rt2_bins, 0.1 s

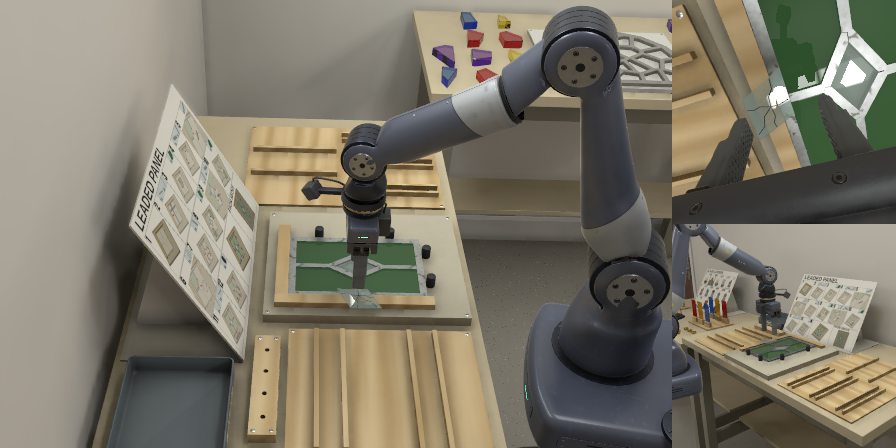R 472 -12 65, 0 0 -100, 18 -98 0, 60. Base. Camera 353 1079 966, 12 -79 -60, -98 -17 4

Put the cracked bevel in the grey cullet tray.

0 128 128 128 128 128 128 116 127 131 129
